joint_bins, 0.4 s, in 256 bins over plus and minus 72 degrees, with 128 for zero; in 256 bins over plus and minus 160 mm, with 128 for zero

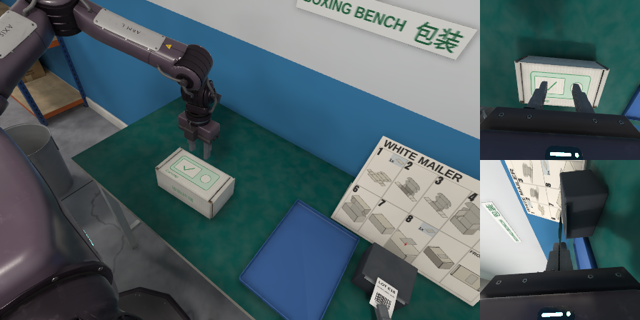R joints 25 68 -84 50 71 46 19, 500 -491 90, 81 59 -3, -3 -2 -100, 1. L joints 111 26 -118 95 -70 17 -14, 502 118 160, 0 0 -100, 15 -99 0, 45. Torso joints 716. Base. Camera 137 -300 732, 55 40 -74, 66 -74 9

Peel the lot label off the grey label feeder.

132 153 117 174 117 116 103 12 128 128 128 128 128 127 128 47 128 128 128 128
